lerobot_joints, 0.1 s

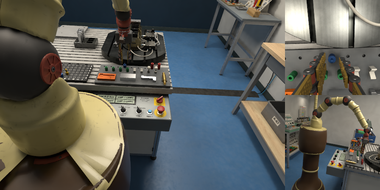R joints 22 41 30 69 0 39 -9, 657 -254 971, 0 0 -100, -22 -97 0, 30. Torso joints 410. Base. Camera -250 -154 1505, 72 -18 -67, -21 -98 4
{"j1.pos": 22.1, "j2.pos": 41.0, "j3.pos": 30.0, "j4.pos": 69.0, "j5.pos": 0.0, "j6.pos": 39.5, "j7.pos": -9.3, "grip.pos": 23, "t1.pos": 410.0, "forward.pos": 0.0, "left.pos": 0.0, "turn_left.pos": 0.0}

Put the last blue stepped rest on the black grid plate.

{"j1.pos": 22.1, "j2.pos": 41.3, "j3.pos": 30.1, "j4.pos": 68.9, "j5.pos": 0.0, "j6.pos": 39.3, "j7.pos": -9.3, "grip.pos": 23, "t1.pos": 410.0, "forward.pos": -0.1, "left.pos": -0.1, "turn_left.pos": 0.0}
